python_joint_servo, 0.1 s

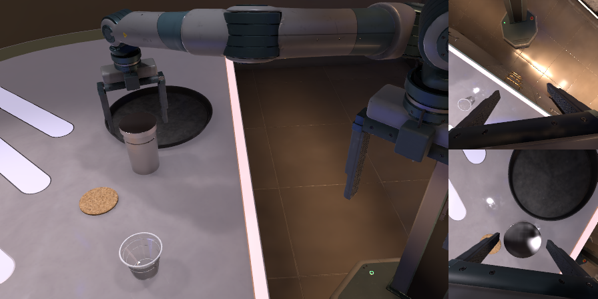R joints 103 16 102 72 73 79 34, 525 -723 155, 0 0 -100, -87 50 0, 128. L joints 119 9 -98 79 -62 93 -111, 603 -28 361, 0 0 -100, 0 100 0, 128. Torso joints 802. Camera 1048 70 790, -57 -53 -62, -67 74 -3
right.servo_j([1.803, 0.286, 1.786, 1.264, 1.270, 1.372, 0.599])
right.gripper.move(0.128)
left.servo_j([2.076, 0.162, -1.706, 1.381, -1.076, 1.620, -1.944])
left.gripper.move(0.128)
torso.move(0.802)

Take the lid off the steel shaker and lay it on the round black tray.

right.servo_j([1.796, 0.286, 1.791, 1.266, 1.276, 1.365, 0.597])
left.servo_j([2.076, 0.163, -1.706, 1.382, -1.076, 1.620, -1.944])
